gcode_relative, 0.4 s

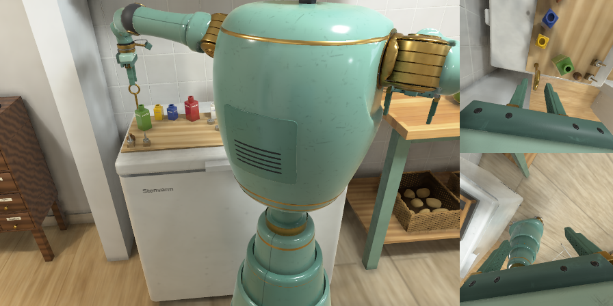R 354 -210 200, 0 0 -100, 0 -100 0, 110. L 155 799 192, 0 0 -100, -78 -62 0, 34. Base. Camera -722 -341 673, 68 51 -52, 58 -81 -4

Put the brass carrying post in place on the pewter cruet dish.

T2 G91 G1 X-1.1 Y-1.1 Z-42.9 A-0.1 B0.0 C0.3 S34.3
